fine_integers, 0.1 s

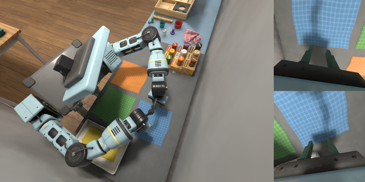R 540 41 91, 8 0 -100, 100 5 8, 44. L 529 234 90, 9 0 -100, -99 -6 -9, 44. Base. Camera 639 -83 927, -30 33 -89, 80 60 -4
54026,4142,9098,21208,22402,837,4435,52908,23390,9048,-22382,21152,-926,4422,0,0,0

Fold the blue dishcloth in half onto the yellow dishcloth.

55236,3676,8218,20504,23424,488,4435,52640,22861,8133,-23406,20437,-481,5022,-7,7,-3
